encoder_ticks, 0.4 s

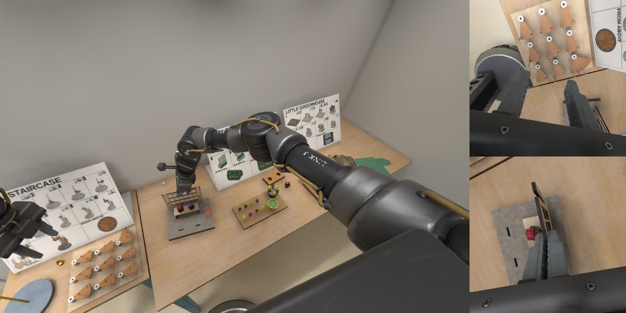R joints 78 -1 -108 55 -49 10 -116, 601 44 149, 3 37 -93, 100 -8 0, 3. L joints 106 54 -115 114 -75 4 35, 461 382 294, 0 0 -100, 92 -38 0, 44. Torso joints 898. Base. Head -20 46. Camera 126 -28 796, 66 -24 -72, -35 -94 0
2940,2035,822,2671,1486,2166,731,3,3253,2666,736,3342,1194,2090,2452,44,898,0,0,2048,1817,2567

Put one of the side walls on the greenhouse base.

2934,2033,819,2666,1491,2165,728,0,3254,2666,736,3342,1194,2090,2452,44,898,0,0,2048,1817,2567
